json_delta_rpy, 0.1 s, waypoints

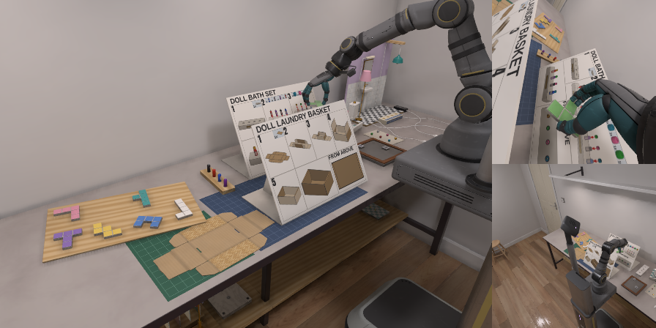R 528 148 242, 0 0 -100, 64 77 0, 42, tips 14 11 105, 18 66 105, 3 67 105. Base. Camera -281 1125 636, 69 -56 -46, -62 -78 1

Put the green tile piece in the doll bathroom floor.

{"arm": {"position": {"x": -38.0, "y": -150.8, "z": -43.3}, "rotation": {"roll": -0.1, "pitch": -0.4, "yaw": -24.3}, "grip": 0.35, "thumb": {"thumb_x": 0.1, "thumb_y": 12.3, "thumb_z": -1.7}, "index": {"index_x": 0.3, "index_y": -8.6, "index_z": -1.0}, "middle": {"middle_x": 0.1, "middle_y": -3.4, "middle_z": -0.6}}, "base": {"forward": 0.0, "left": -0.4, "turn_left": 0.0}}
